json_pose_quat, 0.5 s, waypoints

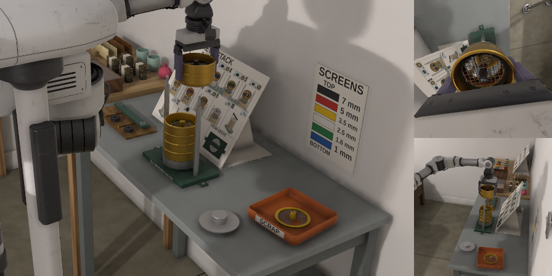R 746 285 312, 0 0 -100, -100 3 0, 100. Base. Camera -233 -1020 959, 55 70 -46, 80 -60 5
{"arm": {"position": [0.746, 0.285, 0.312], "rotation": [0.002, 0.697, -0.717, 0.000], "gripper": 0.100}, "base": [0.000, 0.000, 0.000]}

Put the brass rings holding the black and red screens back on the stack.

{"arm": {"position": [0.742, 0.334, 0.273], "rotation": [0.000, 0.697, -0.717, -0.002], "gripper": 0.089}}
